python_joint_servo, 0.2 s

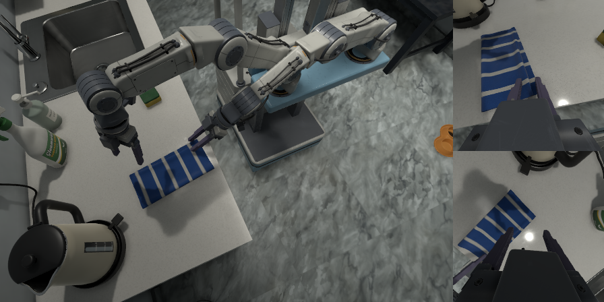R joints 77 42 45 0 80 -35, 414 -763 1047, 6 -23 -97, -68 -72 14, 64. L joints -77 63 40 28 33 -38, 397 -582 935, -9 -75 -66, -99 12 0, 28. Torso joints 608. Camera 754 -575 1630, -38 11 -92, 39 92 -5
right.servo_j([1.344, 0.730, 0.780, 0.001, 1.388, -0.604])
right.gripper.move(0.064)
left.servo_j([-1.339, 1.100, 0.695, 0.489, 0.578, -0.660])
left.gripper.move(0.028)
torso.move(0.608)

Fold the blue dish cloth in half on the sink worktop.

left.servo_j([-1.338, 1.114, 0.698, 0.516, 0.565, -0.692])
left.gripper.move(0.019)
